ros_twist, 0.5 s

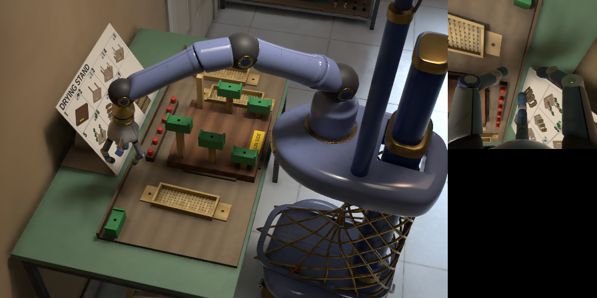R 592 343 145, 11 2 -99, 98 -16 11, 56, tips 0 -36 147, 31 18 146, -31 18 146. Base. Camera -87 1312 1420, 24 -63 -74, -93 -36 0

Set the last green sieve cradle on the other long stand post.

twist: {linear: {x: 0.044, y: 0.057, z: -0.100}, angular: {x: -0.08, y: -0.05, z: 0.51}}
gripper: {position: 0.056}
thumb: {thumb_x: 0.000, thumb_y: 0.000, thumb_z: 0.000}
index: {index_x: 0.000, index_y: 0.000, index_z: 0.000}
middle: {middle_x: 0.000, middle_y: 0.000, middle_z: 0.000}
cmd_vel: {linear: {x: 0.000, y: 0.000}, angular: {z: 0.000}}
